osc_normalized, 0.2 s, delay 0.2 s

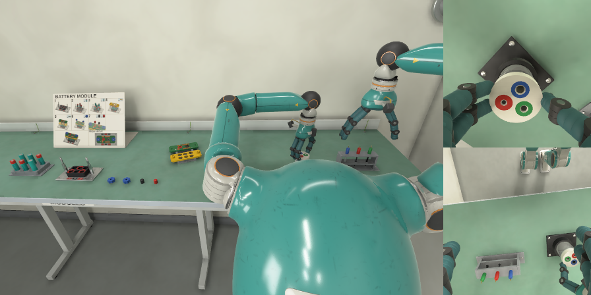R 316 -195 271, 0 0 -100, 0 100 0, 126, tips 0 -75 146, 12 74 147, -12 74 147. L 469 -36 92, 0 0 -100, 71 -70 0, 50, tips 0 34 145, 12 -33 146, -12 -33 146. Camera -411 143 645, 84 16 -51, 15 -99 -5

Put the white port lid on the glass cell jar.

[0.000, 0.000, 0.000, 0.000, 0.000, 0.000, -1.00, 0.000, 0.000, 0.000, 0.000, 0.000, 0.000, 0.000, 0.000, 0.000, 0.000, 0.000, 0.007, 0.000, 0.000, 0.000, 0.11, 0.000, 0.018, 0.002, 0.000, -0.018, 0.001, 0.000, -0.018, 0.002]
